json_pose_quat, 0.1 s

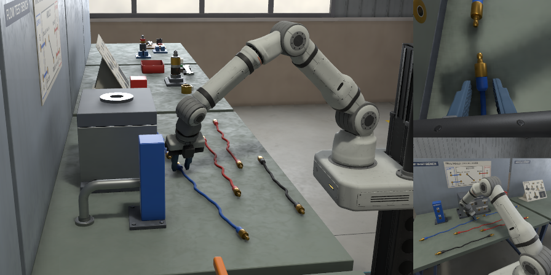R 665 106 17, 11 -41 -91, -97 -25 0, 32. Camera 784 1684 630, -12 -94 -31, -99 12 1
{"arm": {"position": [0.665, 0.106, 0.017], "rotation": [0.131, 0.773, -0.597, 0.171], "gripper": 0.032}}

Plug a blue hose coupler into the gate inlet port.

{"arm": {"position": [0.665, 0.106, 0.015]}}
